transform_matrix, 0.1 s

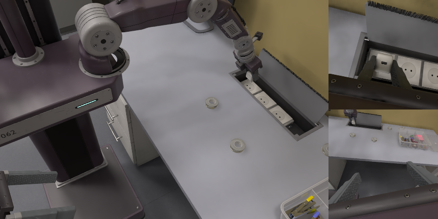R 392 -44 1054, 9 83 -55, 94 11 32, 110. L 117 779 774, 0 46 -89, 100 0 0, 35. Camera 708 22 1620, -55 31 -77, 49 87 0
right matrix: -0.329 0.940 0.094 0.392 0.550 0.110 0.828 -0.044 0.768 0.324 -0.553 1.054; gripper: 0.110
left matrix: 0.000 1.000 -0.004 0.117 0.887 0.002 0.462 0.779 0.462 -0.004 -0.887 0.774; gripper: 0.035

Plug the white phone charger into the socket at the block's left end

right matrix: -0.329 0.940 0.094 0.392 0.549 0.109 0.829 -0.044 0.769 0.324 -0.552 1.054
left matrix: -0.003 1.000 0.002 0.116 0.888 0.001 0.459 0.780 0.459 0.003 -0.888 0.760; gripper: 0.025
